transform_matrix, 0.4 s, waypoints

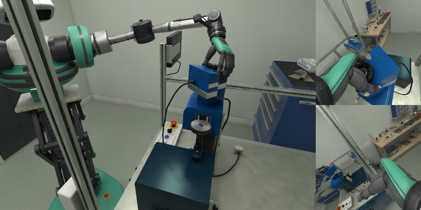R 439 -36 1372, -11 88 -47, 99 8 -7, 96, tips 15 -12 123, 21 106 124, 4 106 125, -13 107 122, -28 104 102. L 472 621 1259, 5 -36 -93, -100 2 -6, 72, tips 18 3 124, 24 -85 128, 2 -83 131, -16 -82 125, -29 -84 108. Camera 963 162 1491, -79 37 -50, 43 90 -2
right matrix: 0.024 0.994 -0.108 0.439 0.471 0.084 0.878 -0.036 0.882 -0.072 -0.466 1.372; gripper: 0.096; thumb: 0.015 -0.012 0.123; index: 0.021 0.106 0.124; middle: 0.004 0.106 0.125; ring: -0.013 0.107 0.122; little: -0.028 0.104 0.102
left matrix: -0.037 -0.998 0.050 0.472 -0.932 0.016 -0.363 0.621 0.361 -0.060 -0.931 1.259; gripper: 0.072; thumb: 0.018 0.003 0.124; index: 0.024 -0.085 0.128; middle: 0.002 -0.083 0.131; ring: -0.016 -0.082 0.125; little: -0.029 -0.084 0.108

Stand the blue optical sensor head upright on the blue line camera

right matrix: 0.023 0.994 -0.108 0.439 0.470 0.084 0.878 -0.037 0.882 -0.071 -0.466 1.373
left matrix: -0.035 -0.998 0.050 0.469 -0.932 0.015 -0.361 0.619 0.360 -0.059 -0.931 1.258; gripper: 0.073; thumb: 0.018 0.004 0.124; index: 0.024 -0.086 0.129; middle: 0.002 -0.085 0.131; ring: -0.017 -0.084 0.125; little: -0.029 -0.085 0.108
